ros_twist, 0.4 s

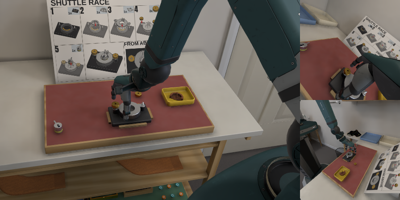R 595 37 81, 4 11 -99, 99 -11 3, 58, tips 15 -3 125, 16 97 125, 7 43 74. Base. Camera -46 398 689, 63 -47 -62, -53 -84 9

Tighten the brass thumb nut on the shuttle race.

twist: {linear: {x: -0.013, y: -0.002, z: 0.000}, angular: {x: -0.23, y: 0.07, z: 0.35}}
gripper: {position: 0.058}
thumb: {thumb_x: 0.000, thumb_y: 0.000, thumb_z: 0.000}
index: {index_x: 0.000, index_y: 0.000, index_z: 0.000}
middle: {middle_x: 0.000, middle_y: 0.000, middle_z: 0.000}
cmd_vel: {linear: {x: 0.000, y: 0.000}, angular: {z: 0.000}}
